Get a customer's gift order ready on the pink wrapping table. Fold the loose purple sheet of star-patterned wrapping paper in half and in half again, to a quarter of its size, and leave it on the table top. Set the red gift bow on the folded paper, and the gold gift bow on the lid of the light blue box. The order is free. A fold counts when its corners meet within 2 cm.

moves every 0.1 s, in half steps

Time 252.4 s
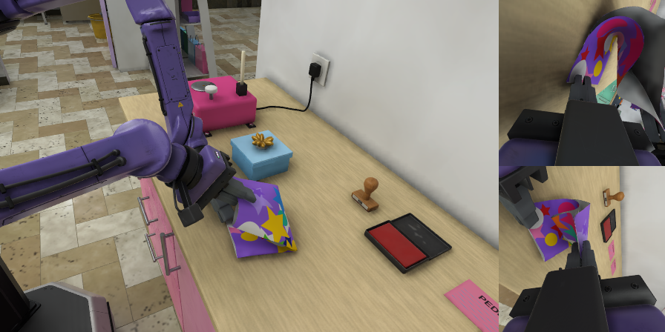C538 R507604356574563526560422519006e406560286 L497628366551557436535418455003e443522428

R484514486501500496500 L475504481
R488510489 L484504488
L491504493
L494504497500500502500
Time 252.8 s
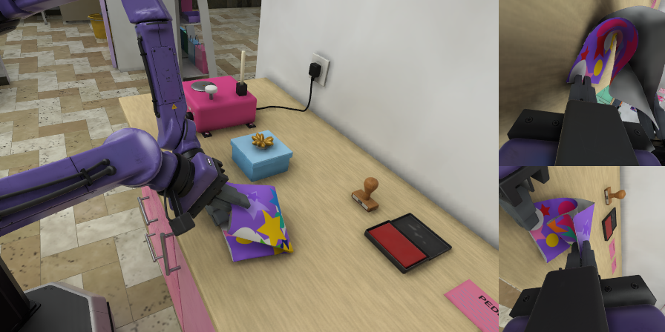C538 R505605355575561526558421519006e405561282 L495628364552557437535418455003e443521424

L496504499
hold
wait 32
R511506505501500494500
R522510511505500489500
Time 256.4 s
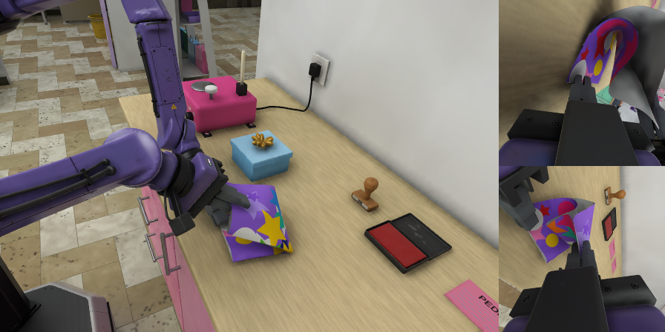C538 R505605355575561526558421519006e405562282 L495628364552557437536418456003e443520424

R528516514506500483500
R530518516508500483500
R528522512505500481500
R524526513505498481500
